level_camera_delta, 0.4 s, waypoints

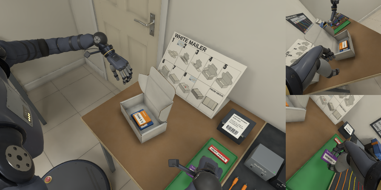R 213 691 223, 0 100 0, 56 0 83, 36, tips 15 20 124, 21 71 125, 4 71 125, -12 66 122, -28 67 109. L -107 635 673, 16 98 -14, -75 21 63, 40, tips 15 -19 125, 21 -74 125, 4 -74 125, -13 -75 122, -27 -77 109. Base. Camera 1569, 1 75 67, 100 -1 0

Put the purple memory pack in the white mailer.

R375461601500536500485t500518496i500489497m500494498r500497499l500501500 L500500500500500500499t500500499i500500500m500500500r500500500l500500500 B500500500
